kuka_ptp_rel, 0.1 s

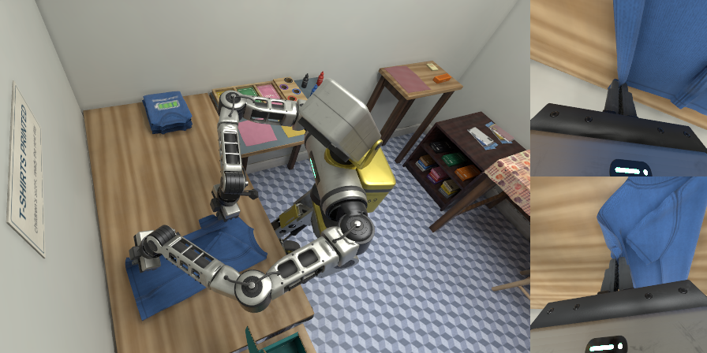R joints 94 8 -97 101 -95 87 -108, 385 24 114, 13 -8 -99, -35 93 -12, 4. L joints 77 25 -88 65 -115 56 -116, 650 138 50, 48 -11 -87, -23 94 -25, 3. Torso joints 383. Base. Camera 432 557 1028, -19 -59 -78, -98 12 15

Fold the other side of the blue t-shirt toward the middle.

R: PTP_REL {A1 0.28, A2 -2.50, A3 -0.11, A4 -1.08, A5 -0.15, A6 0.74, A7 1.38}
R: GRIP(0.8)
L: PTP_REL {A1 -0.47, A2 1.27, A3 0.39, A4 0.91, A5 0.49, A6 -0.97, A7 -0.38}
L: GRIP(0.4)
